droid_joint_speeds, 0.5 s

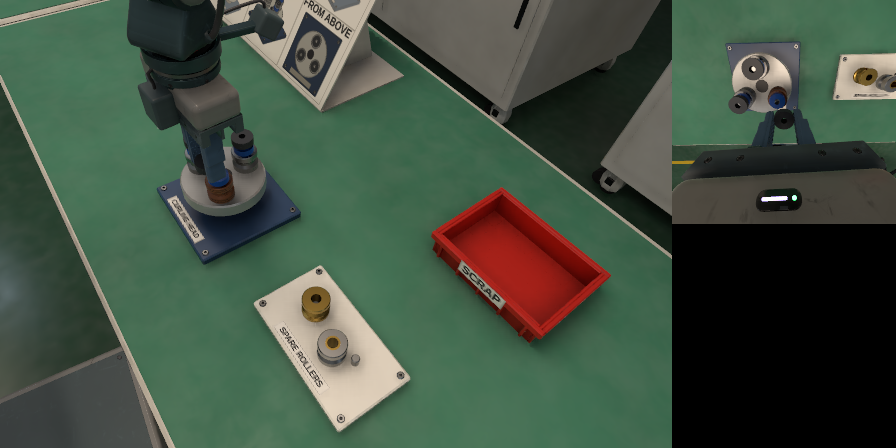R joints 61 37 77 118 -42 61 -152, 475 -12 137, 0 0 -100, 18 -98 0, 27. Torso joints 480. Base. Camera 398 -411 528, 33 51 -79, 87 -48 5

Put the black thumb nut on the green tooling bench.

[0.19, -0.18, -0.04, 0.12, 0.16, -0.15, 0.42, 0.81, 0.000, 0.000, 0.000, 0.000]
